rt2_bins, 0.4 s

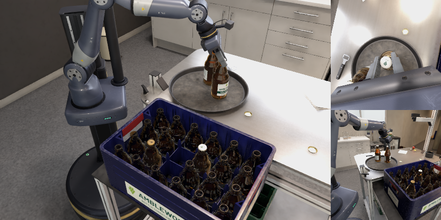R 254 588 1156, 15 47 -87, 95 -31 0, 28. Camera 1130 236 1683, -76 10 -64, 16 99 -3

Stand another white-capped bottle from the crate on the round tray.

0 129 128 123 128 128 128 255
